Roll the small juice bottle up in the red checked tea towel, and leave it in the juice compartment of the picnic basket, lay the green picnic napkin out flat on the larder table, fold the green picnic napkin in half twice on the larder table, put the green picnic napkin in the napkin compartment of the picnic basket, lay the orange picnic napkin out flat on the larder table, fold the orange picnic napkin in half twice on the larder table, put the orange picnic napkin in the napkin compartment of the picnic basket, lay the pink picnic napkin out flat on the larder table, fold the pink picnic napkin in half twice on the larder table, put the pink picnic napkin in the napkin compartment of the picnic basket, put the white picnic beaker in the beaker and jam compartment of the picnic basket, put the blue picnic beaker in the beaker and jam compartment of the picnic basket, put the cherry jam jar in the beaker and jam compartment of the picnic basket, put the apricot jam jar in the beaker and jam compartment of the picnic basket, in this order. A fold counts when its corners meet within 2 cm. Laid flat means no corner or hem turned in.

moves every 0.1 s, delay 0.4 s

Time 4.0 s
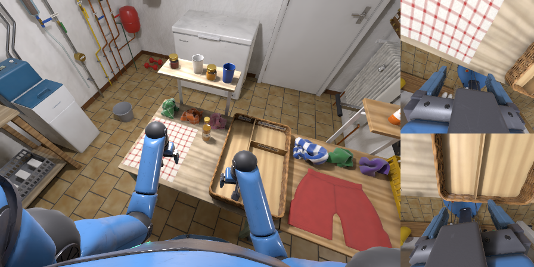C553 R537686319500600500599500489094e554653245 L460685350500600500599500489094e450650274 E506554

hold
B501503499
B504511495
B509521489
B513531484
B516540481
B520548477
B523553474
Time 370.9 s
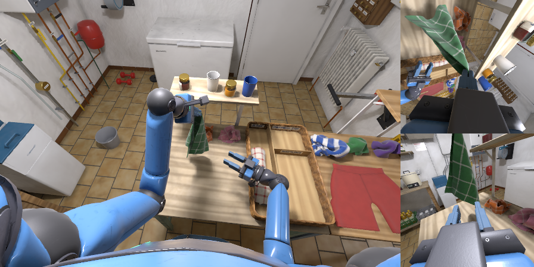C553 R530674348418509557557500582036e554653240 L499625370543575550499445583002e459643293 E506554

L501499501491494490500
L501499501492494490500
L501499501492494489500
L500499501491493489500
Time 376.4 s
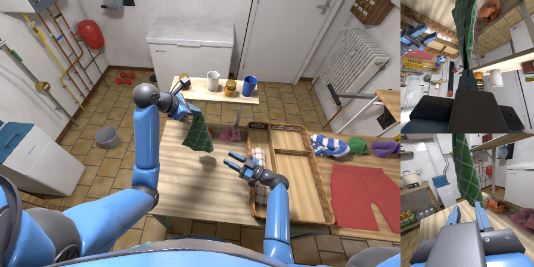C553 R530674348418509557557500582036e554653240 L498625371560570539460483590002e454643295 E506554

L493501499509502512500
L493500499509502511500
L493499500508503511500
L493500500508502511500
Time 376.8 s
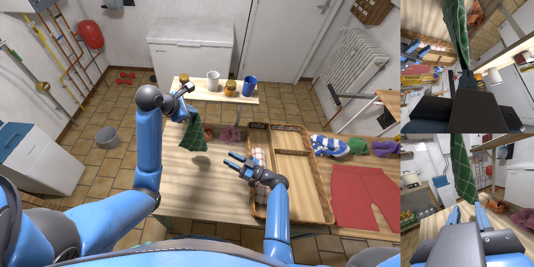C553 R530674348418509557557500582036e554653240 L495625371549574547469465588002e455643294 E506554

L493500500509502511500
L493499500509503512500
L493499500509503512500
L493499500509502512500
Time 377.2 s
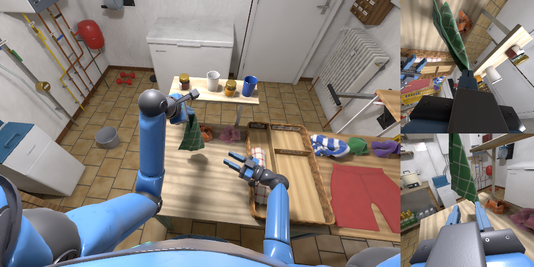C553 R530674348418509557557500582036e554653240 L491625371536574556481447583002e457645291 E506554

L493499500509502511500
L494499500508502510500
L495499499506502508500
L496499500504501505500
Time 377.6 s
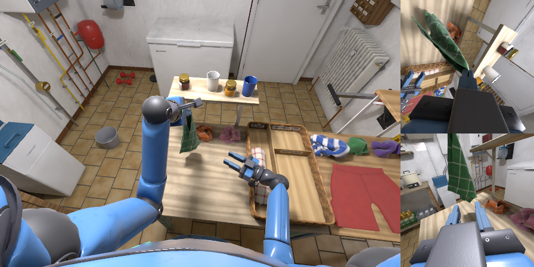C553 R530674348418509557557500582036e554653240 L488625371525571565495434575002e458646287 E506554

L498500500503501503500
hold
hold
hold
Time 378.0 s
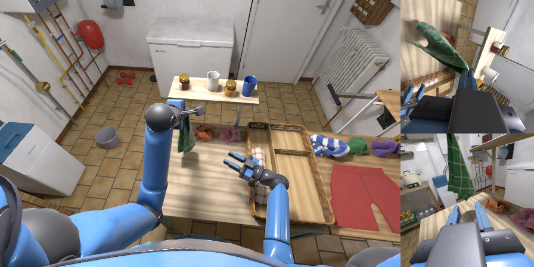C553 R530674348418509557557500582036e554653241 L486625371519568571504427568002e458647283 E506554

hold
hold
hold
hold
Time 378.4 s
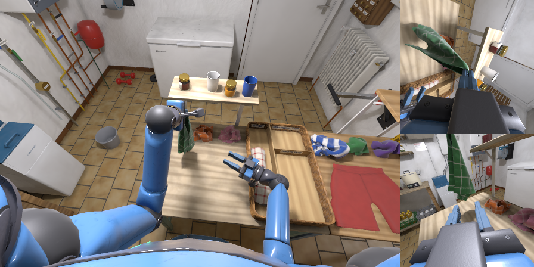C553 R530674348418509557557500582036e554653240 L485625371519567572506426567002e457648282 E506554

hold
hold
L500499500
hold
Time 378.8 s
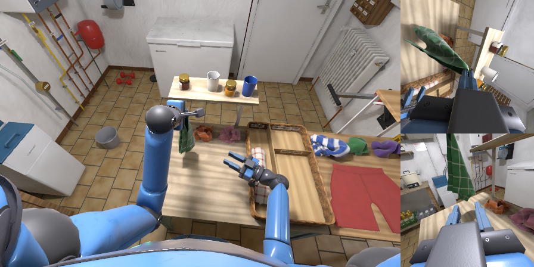C553 R530674348418509557557500582036e554653240 L485625371519567572506426567002e457648282 E506554

hold
hold
hold
hold
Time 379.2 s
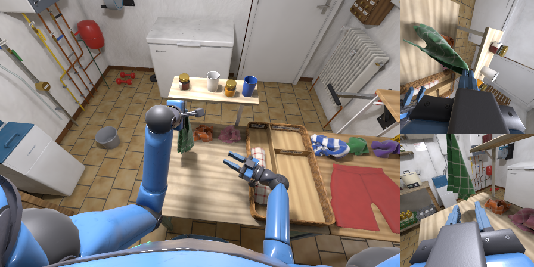C553 R530674348418509557557500582036e554653240 L485624371519567572506426567002e457648282 E506554

hold
hold
hold
hold
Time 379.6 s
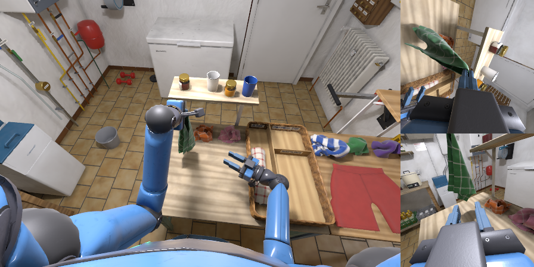C553 R530674348418509557557500582036e554653240 L485624371519567572506426567002e457648282 E506554

hold
hold
hold
hold
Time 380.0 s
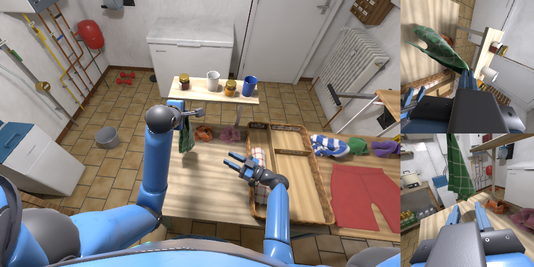C553 R530674348418509557557500582036e554653240 L485624371519567572506426567002e457648282 E506554

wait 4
R500500499500500500496
hold
R499500500499501499500
R498501500498502498500 L502500501500499500500
R496503498496504497500 L503500501
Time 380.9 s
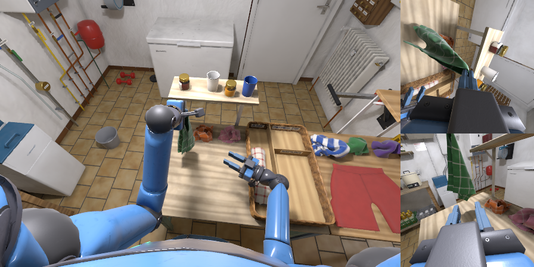C553 R530674348418509557557500582036e554653240 L485624371519567572506426567002e457648282 E506554

R495504497493507494500 L504500502500498501500
R493506496492509492500 L506499502500497500500
R493506496491509491500 L507499502500497500500
R494506495491509491500 L507499502501497500500
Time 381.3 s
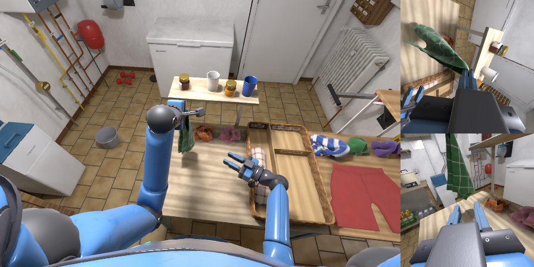C553 R529674348420513559560501580032e553652238 L486625371518567572505426567002e458648282 E506554

R495507495491510491500 L506500503501497500500
R494508495490511491500 L507500504500497500500
R494507495490511491500 L507500504500497500500
R494507495490510491500 L507500503500497500500
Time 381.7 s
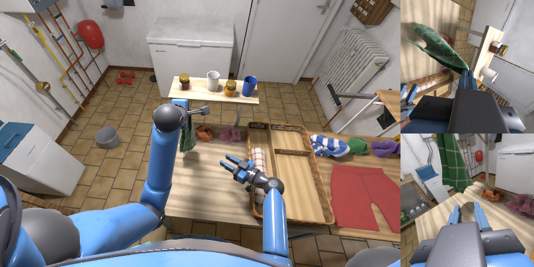C553 R526677346432532566570503571032e552652229 L489624372514567573502426567002e460647284 E506554

R494506496491510492500 L507500503500497500500
R495505497493511493500 L506499504500496500500
R493503499496513495500 L508499504500496500500
R491502502499514498500 L510500504500495500500
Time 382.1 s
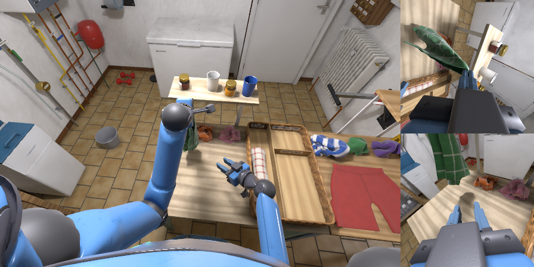C553 R524680344447548569580503560032e554651224 L492625374511567574500426567002e462646284 E506554

R490501505502515500500 L510500505500495500500
R490500506504516501500 L511500505500495500500
R490498505505515501500 L511500505501494500500
R491498505506515502500 L511500504501494500500
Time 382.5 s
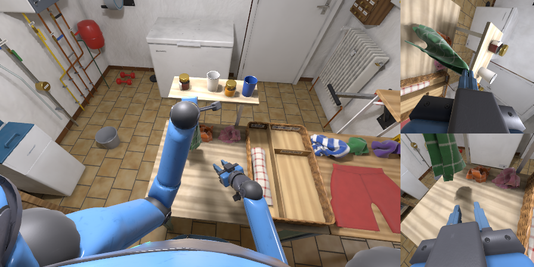C553 R520682344466559574591500542032e560650223 L496625376506567574495426567002e466645287 E506554

R491498505506515502500 L511500503500495500500
R491498506507513502500 L510499503500495500500
R492496507510511502500 L510499503500495500500
R494494507513508501500 L509500503500495500500
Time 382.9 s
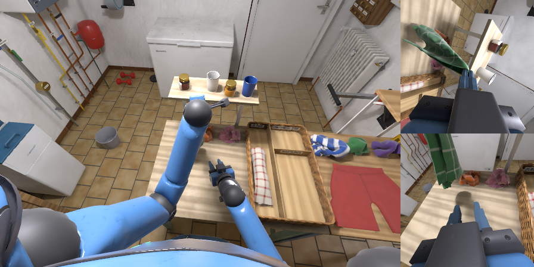C553 R516682346484552584598499519032e563651226 L501625378499567575489426566002e470643288 E506554

R495492507515504501500 L508499503500495500500
R495492507515502501500 L507499503500495500500
R496492507515502500500 L506499502500495500500
R495492507515501500500 L506499502500496500500
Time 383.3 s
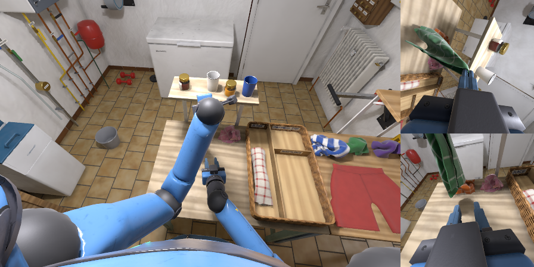C553 R513681349497541591600500504032e563651231 L505625379494567574485426566002e473641290 E506554

R495494505513501501500 L505500502500497500500
R497496503509501501500 L504500501500497499500
R499497502505500500500
hold
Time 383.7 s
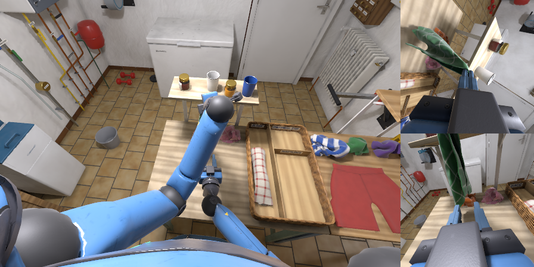C553 R510677353500517599600500500032e561652235 L508624380488567573480426564002e478639292 E506554

R500499500501500500500
hold
hold
hold
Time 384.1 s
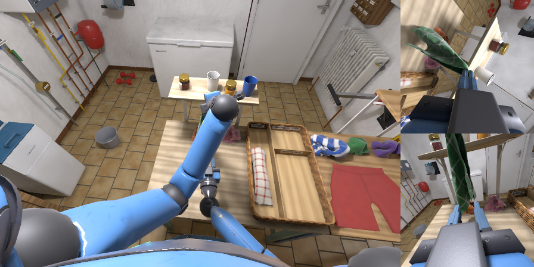C553 R509676354501508600600500499032e560652236 L509625381486567573477426564002e479638292 E506554

hold
hold
hold
hold
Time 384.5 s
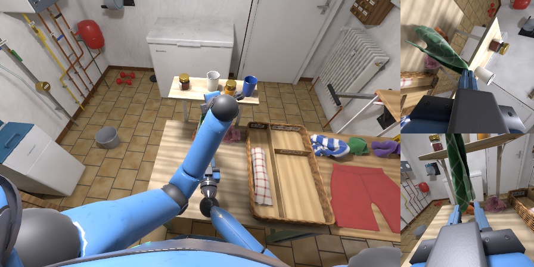C553 R509676354501507600600501499032e560652236 L509625381487567573477426564002e479638292 E506554

hold
hold
hold
hold
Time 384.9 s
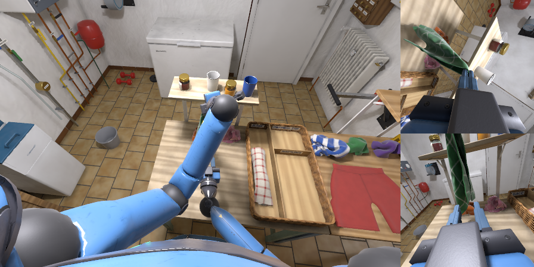C553 R509676354501507600600501499032e560652236 L509625381487567573477426564002e479638292 E506554

hold
hold
hold
hold
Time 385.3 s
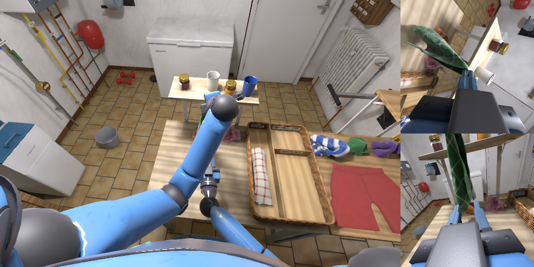C553 R509676354501507600600501499032e560652236 L509625381487567573477426564002e479638292 E506554

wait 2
R500500501
R501500503500501500500
R501500506501502500500
R502501509501502500500
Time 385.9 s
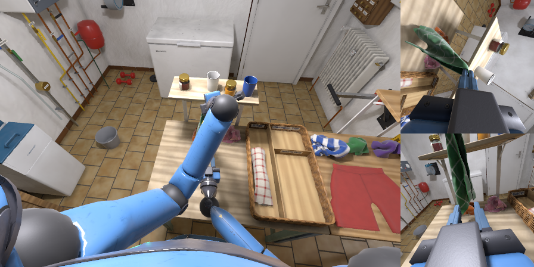C553 R509676354501507600600501499032e560652236 L509625381487567573477426564002e479638292 E506554

R503501511501502500500
R502500512501503500500
R502501513501503499500
R502501515501502500500
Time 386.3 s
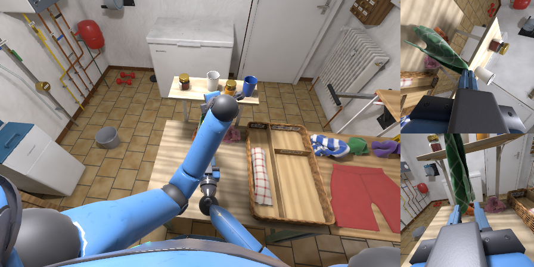C553 R510676356502506600600501497032e559652238 L509625381487567573477426564002e479638292 E506554

R503502515501502500500
R502501514
R501501512
R500500509
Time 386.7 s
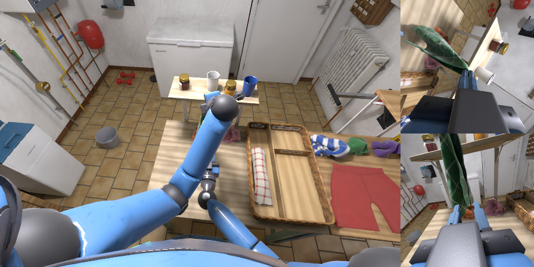C553 R511676361506505600600500494032e555653241 L509625381487567573477426564002e479638292 E506554

R500500506
R500499503
hold
R500500500
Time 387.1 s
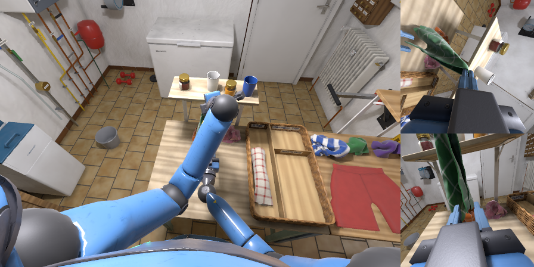C553 R512677368508504600600500492032e552652246 L509625381487567573477426564002e479638292 E506554

hold
hold
R500499500500500500468
hold
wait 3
